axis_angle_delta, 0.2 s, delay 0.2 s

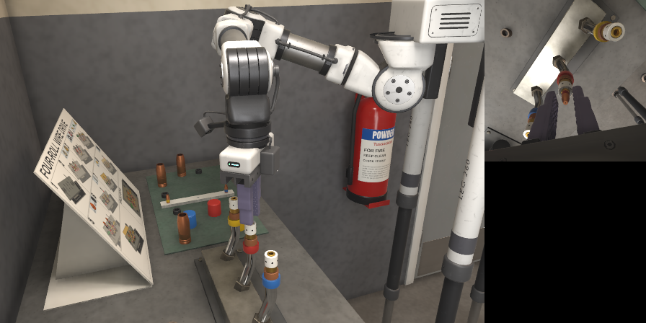R 557 322 180, 0 0 -100, -33 -95 0, 20. Base. Camera 534 868 494, 5 -92 -38, -100 -5 -3

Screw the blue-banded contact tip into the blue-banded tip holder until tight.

position: 0.1 0.0 2.0; rotation: -0.37 0.64 0.67 0.1; gripper: 2.0
base: 0.0 0.0 0.0
